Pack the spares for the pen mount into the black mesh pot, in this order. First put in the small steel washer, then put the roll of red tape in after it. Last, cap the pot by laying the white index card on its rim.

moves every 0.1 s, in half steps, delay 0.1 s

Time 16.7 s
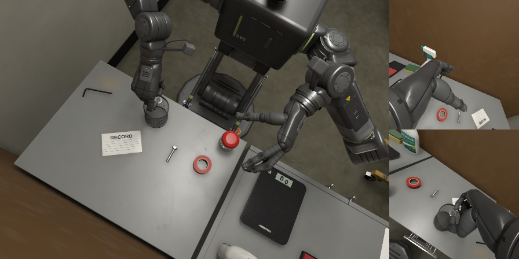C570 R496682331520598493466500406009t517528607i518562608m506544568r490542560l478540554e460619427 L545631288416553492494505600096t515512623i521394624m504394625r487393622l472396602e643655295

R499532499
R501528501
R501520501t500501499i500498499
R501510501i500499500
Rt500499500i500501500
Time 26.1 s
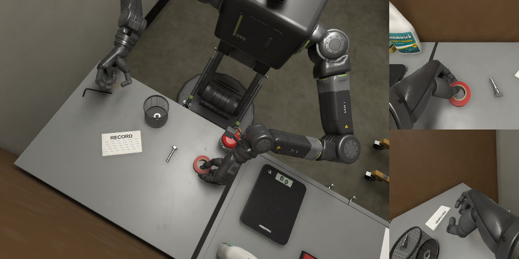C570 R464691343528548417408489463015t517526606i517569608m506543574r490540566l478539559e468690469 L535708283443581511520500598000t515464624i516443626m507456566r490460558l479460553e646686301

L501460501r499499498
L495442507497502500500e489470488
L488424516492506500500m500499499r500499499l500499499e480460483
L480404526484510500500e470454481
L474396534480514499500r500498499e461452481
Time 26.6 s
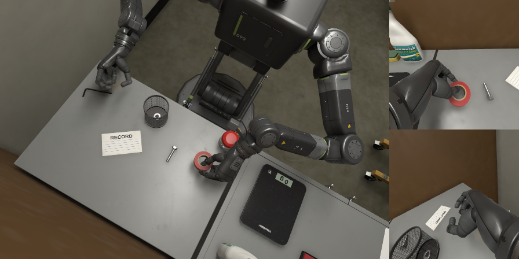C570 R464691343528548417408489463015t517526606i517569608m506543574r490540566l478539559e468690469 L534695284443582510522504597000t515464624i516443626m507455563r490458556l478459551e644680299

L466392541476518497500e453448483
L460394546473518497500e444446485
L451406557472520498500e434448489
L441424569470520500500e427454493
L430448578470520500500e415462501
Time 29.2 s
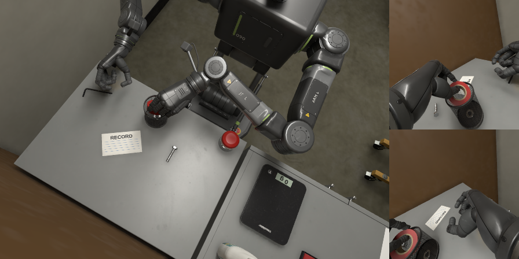C570 R464691343528548417408489463015t517526606i517569608m506543574r490540566l478539559e468690469 L493686327445582484557551565001t515464624i516442626m507455563r490457556l478458551e596670302

L503502500t500501500i500499500
Lt500501500i500499500
Lt500502500i500498500
Lt500502500i499498500
Lt500505499i499494499m500500502r500501501l500501501
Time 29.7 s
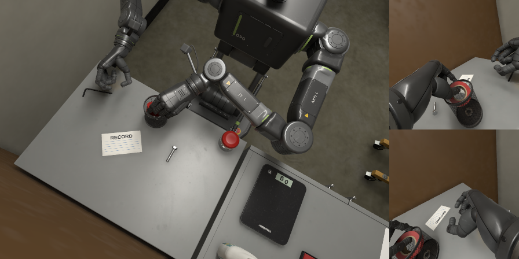C570 R464691344528548417408489463015t517526606i517569608m506543574r490540566l478539559e468690469 L493687327445582483557551565004t515467625i516441626m507455563r490457556l478458551e597670302

Lt500509499i499492499m500499504r500501502
Lt501507499m500501506r500502506l501502505
Lt500503500i500496500m500501504r500501504l501501504
Lm500503505r500503504l501502504
L503496500m500501504r500501505l500501505
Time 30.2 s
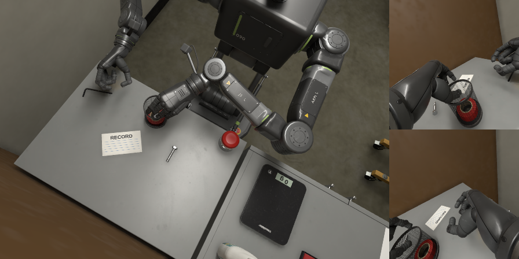C570 R464691344528548417408489463015t517526606i517569608m506543574r490540566l478539559e468690469 L493687327445582483557551565016t515475624i515432625m507456569r490459560l479460555e597670303

Lm499501504
L503494500
Lm500499502r500500502
Lr500500501
Lm500499501
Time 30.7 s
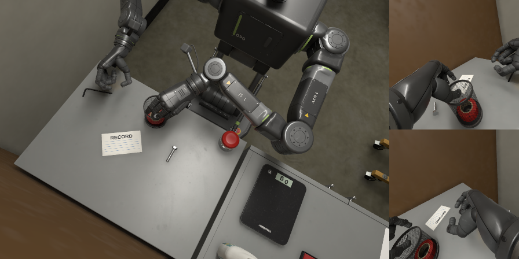C570 R464691344528548417408489463015t517526606i517569608m506543574r490540566l478539559e468690469 L493687327445582484557551565015t515475624i515432625m506457573r490460565l478461559e596670302

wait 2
Rt500499501i499501502
Rt501494508i498508510
Rt501481516i498522516
Rt500470516i499530513
Rt500471509i500524506
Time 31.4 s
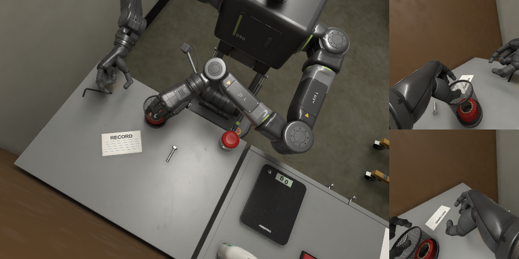C570 R464691344528548417408489463035t518514619i514585622m506543574r490540566l478539559e468690469 L493687327445582483557551565015t515475624i515432625m506456574r490460566l478461560e596670302

Rt498480501i501513500
Rt498491498i501506499
hold
Ri500503499
Rt499499500
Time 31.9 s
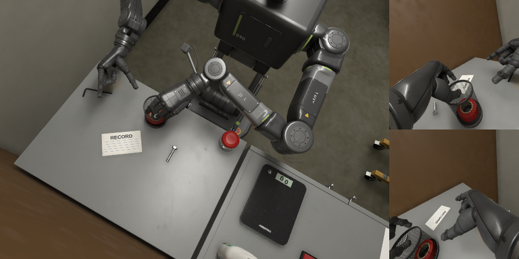C570 R464691344528548417408489463071t516488623i516605624m506543574r490540566l478539559e468690469 L493687327445582483557551565015t515475624i515432625m506456574r490460566l478461560e596670302

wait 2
R503496500506508492500t500509502i500497501 L501484501
R503496500511514485500i500491501 L501468501
R504494499515520478500t500508501i500489501 L503446500
R503496497519524473500t500505500i500494500 L507432499e495458497
R503494497520526471500i500497500 L517414493501498501500e505448493
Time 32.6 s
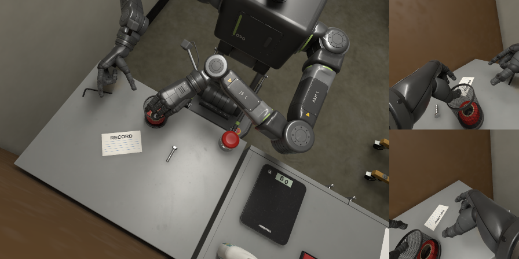C570 R464691344526551418405499470059t515496625i515596625m506543574r490540566l478539559e465688466 L493682327445582483557551565015t515475624i515432625m506456574r490460566l478461560e596668302

R503494497520526474500t500501500i500497500 L536408484504494502500e519446488
R503494495520526474500t500505501i500492501m500500498r500500498l501500499 L566422468507488502500e542460481
R503494492519526473500t500502500i499500500m499500500r500501500l501500500 L590444457508486503500e564478475
R502494487519526473500r500500501 L602462449510484502500e578490473
R501494486517526474500m500500501r500500501l500500501 L606468448511482501500e584494477
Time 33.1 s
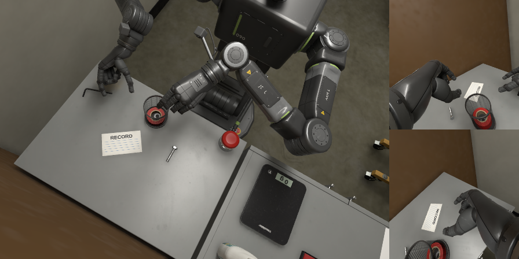C570 R464690343521558421403525493050t515501625i515589626m506543573r490540565l479539559e459687451 L504663322445582483552549570015t515475624i515432625m506456574r490460566l478461560e603658299

R500494484518528476500 L606470448511480501500e588492481
R498496483518530476500e492502416 L606472448511480503500e593496487
R499496477517530477500e489482421 L608474447511482503500e598498490
R499496472515532478500e487468428 L609474448513482502500e601498496
R496496466514534480500e489464427 L608474450511482501500e599496503
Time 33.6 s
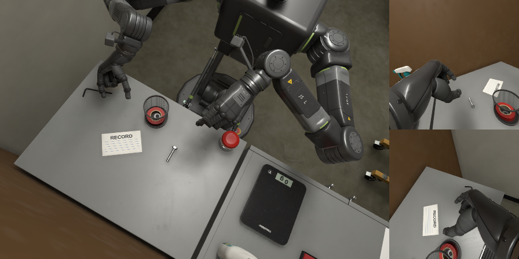C570 R463690338516565426413545521052t515501625i515593625m506543574r490540566l479539560e456689431 L530656309445582482539543581015t515475624i515432625m506456574r490460566l478461560e626657294

R494496457514534480500e493462423 L605472450511482501500e599496509
R490500447512536484500e499462418 L598474453510484502500e593498514
R488500436511538488500e505458412 L588476457508484500500e586498515
R490502429509540495500e511456410 L568484469506488500500
R492502427510540499500e517454407 L549486477506492500500
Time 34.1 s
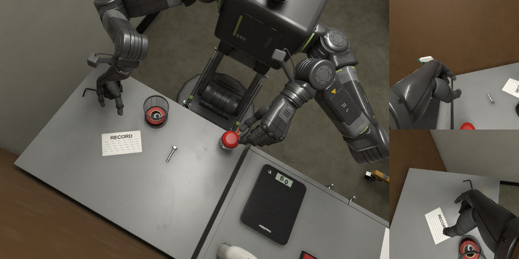C570 R460690327504572431432553550052t515501625i515593625m506543574r490540566l479539560e455680411 L554651297447583482526536590015t515475624i515432625m506456574r490460566l478461560e650656297

R495504435512540505500e522448408 L528492489503496500500
R501506443515538508500e525438416
R507506454518536511500e529428421
R509508462519534512500e534426427
R514508471522532513500e543424427
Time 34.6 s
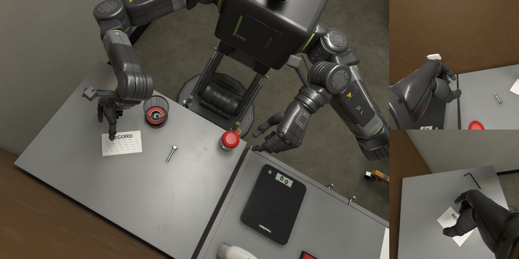C570 R458692311480579442451543576052t515501625i515593625m506543574r490540566l479539560e461666390 L560649293447583482522534591015t515475624i515432625m506456574r490460566l478461560e656656298

R517510477523532514500e552428427
R517510483525530516500e561436427
R518512487526528517500e571444426
R522512491526528517500e579454430
R522514494526526517500e586468431
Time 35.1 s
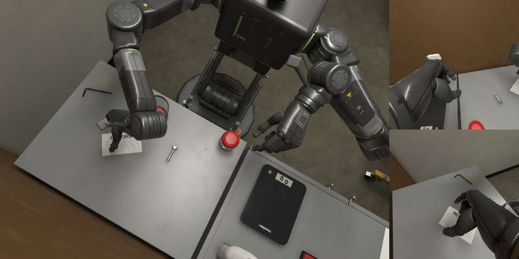C570 R461696306457584467470521593052t515501625i515593625m506543574r490540566l479539560e474649372 L561649294447583482522534591015t515475624i515432625m506456574r490460566l478461560e656656298

R520512498525522516500e586478440
R517508498520518514500e581492447
R510502499512512508500e556498466
hold
R498500504
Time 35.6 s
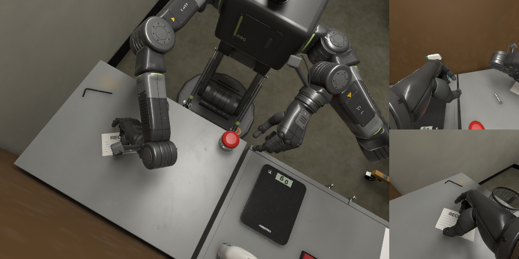C570 R465698306443582491485500599052t515501625i515593625m506543574r490540566l479539560e493644359 L561649293447583482522534591015t515475624i515432625m506456574r490460566l478461560e656656298

hold
hold
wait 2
L498498504
hold
hold
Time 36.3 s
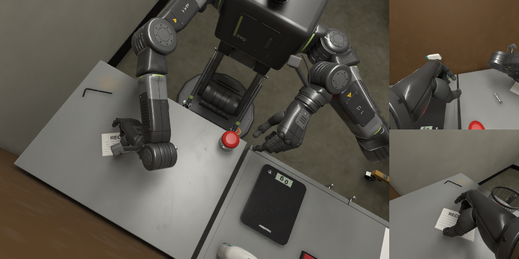C570 R465699306443582492486500599052t515501625i515593625m506543574r490540566l479539560e493644359 L561649293447583482522534591015t515475624i515432625m506456574r490460566l478461560e656656298

R505512503
R512528505
R515540505
R512540505
R507534505
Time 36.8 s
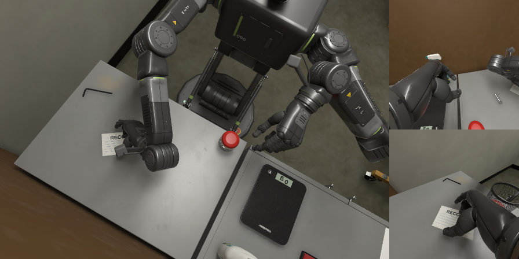C570 R467703306443582492486500599052t515501625i515593625m506543574r490540566l479539560e493647358 L561649294447583482522534591015t515475624i515432625m506456574r490460566l478461560e655656298

R504526504
R501518504
R500514503
hold
hold
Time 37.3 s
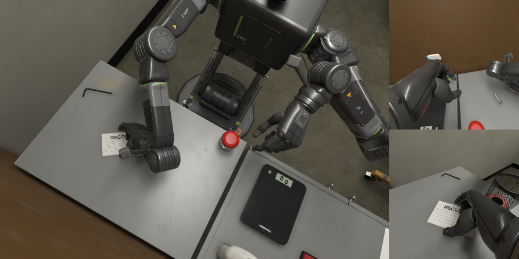C570 R468710306443582492486500599053t516501625i515593625m506543574r490540566l479539560e493650357 L561649294447583482522534591015t515475624i515432625m506456574r490460566l478461560e655656298

hold
Rt499505500i500495500
hold
Ri500495500
Rt499505500i500494500
Rt499505500i500494500
Ri500494500
Rt499505500i500494500
Ri500494500
Rt499505500i500494500
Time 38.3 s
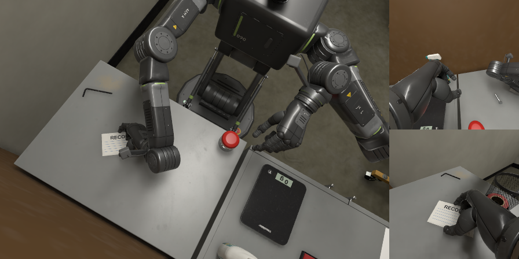C570 R468710306443582492486500599043t516506624i515585625m506543574r490540566l479539560e494650357 L561649294447583482522534591015t515475624i515432625m506456574r490460566l478461560e655656298

Ri500494500
Rt499504500
Rt498504500i499495500
Rt498500500i499499500
Rt499506500i500493500m500500499r500500499l500500499
R500502503500500500500t500513499i501487499m500500497r500500497l500500497
Rt500517499i502483498l501500497
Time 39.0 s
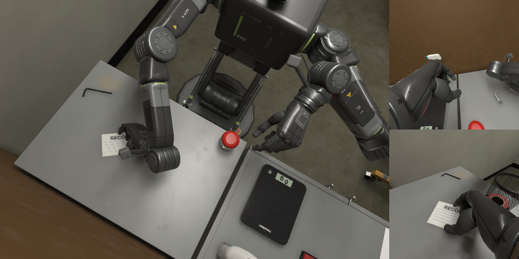C570 R468710306443582492486500599037t516509625i515580625m506543574r490540566l479539559e494650357 L560649294447583482522534591015t515475624i515432625m506456574r490460566l478461560e655656298

Rt500517498m500500497r500500497
Rm500500497r500500497l501501497
Rm500500497
Rm500500497r500500497
Rm500500497r500500497l500500498
R497500503
R497494503m500500497r500501497l500500498
